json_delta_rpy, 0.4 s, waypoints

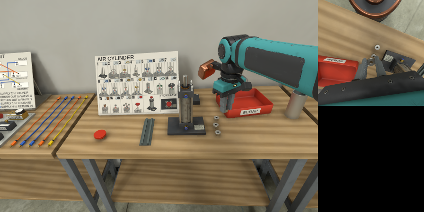R 509 -1 124, 0 1 -100, -31 95 1, 22. Base. Camera -18 317 539, 83 -10 -56, -17 -98 -9

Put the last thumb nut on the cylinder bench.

{"arm": {"position": {"x": -9.8, "y": -26.0, "z": -49.0}, "rotation": {"roll": -0.3, "pitch": -0.1, "yaw": -21.2}, "grip": 0.00}, "base": {"forward": -0.2, "left": 0.4, "turn_left": 0.0}}
